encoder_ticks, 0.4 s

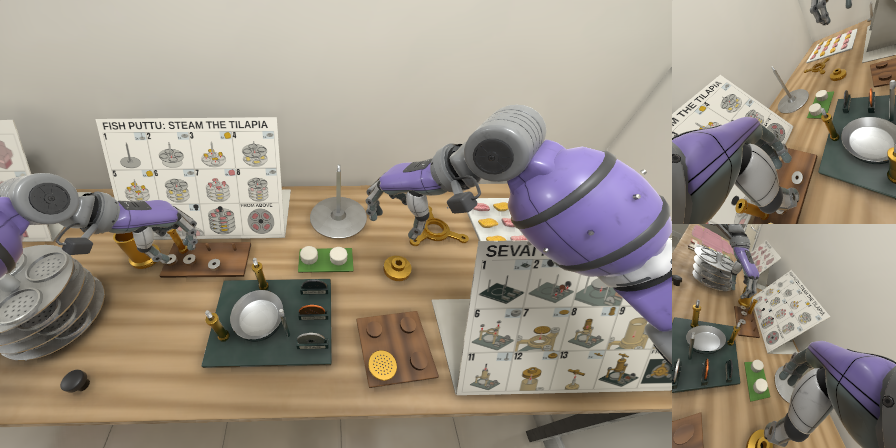R joints 52 40 -40 112 60 -76 -1, 450 -102 234, 0 0 -100, 65 76 0, 60, tips 15 10 124, 24 85 125, 7 85 125, -10 40 66. L joints 45 66 -47 93 90 -49 -29, 453 312 150, -3 -3 -100, -75 66 0, 35, tips 15 -22 124, 24 -72 125, 6 -72 125, -10 -41 66. Torso joints 527. Base. Head 0 48. Camera 97 0 621, 67 0 -74, 0 -100 0
2639,2506,1593,3319,2736,1182,2040,60,15,10,124,24,85,125,7,85,125,-10,40,66,2564,2804,1513,3105,3071,1489,1713,35,15,-22,124,24,-72,125,6,-72,125,-10,-41,66,527,0,0,2048,2047,2594

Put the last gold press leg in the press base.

2639,2506,1593,3319,2736,1181,2040,59,15,10,124,24,85,125,7,85,125,-10,40,66,2625,2727,1503,2984,2814,1513,2074,35,15,-23,124,24,-73,125,6,-72,125,-10,-41,66,527,0,0,2048,2047,2594
